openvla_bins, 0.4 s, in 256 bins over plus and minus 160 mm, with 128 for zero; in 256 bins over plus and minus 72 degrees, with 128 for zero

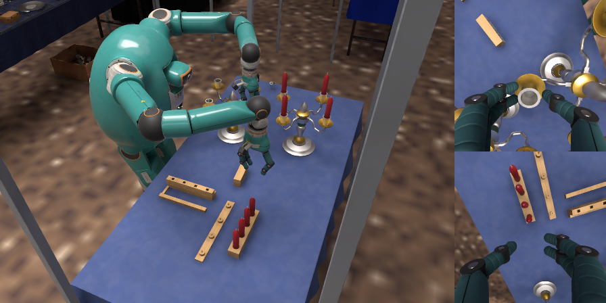R 94 51 1262, 2 75 66, -79 -39 47, 43, tips 0 -31 145, 12 30 147, -12 30 146. L 88 -187 1572, 1 75 66, -53 -56 64, 37, tips 0 27 145, 12 -27 147, -12 -26 147. Base. Camera 1883, -2 -75 -66

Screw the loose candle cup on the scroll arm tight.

128 128 128 128 128 128 89 128 128 128 128 128 128 128 128 128 128 129 127 127 66 74 75 128 128 128 128 128 128 128 128 128 128 128 128
